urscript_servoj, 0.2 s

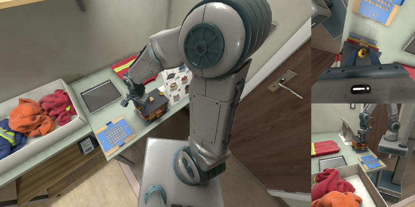R joints -29 16 20 126 -9 39 -103, 325 279 138, 0 0 -100, 38 93 0, 38. Torso joints 505. Base. Head 6 57. Camera -7 157 703, 54 5 -84, 10 -100 0
servoj([-0.5011, 0.2842, 0.3505, 2.2024, -0.1564, 0.6773, -1.7953])
rq_move(167)
set_torso([0.505])
set_base([0.000, 0.000, 0.0000])
set_head([0.0991, 1.0003])

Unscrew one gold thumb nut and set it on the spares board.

servoj([-0.5796, 0.2780, 0.2626, 2.2026, -0.1158, 0.6742, -1.3707])
set_base([0.000, 0.000, -0.0002])
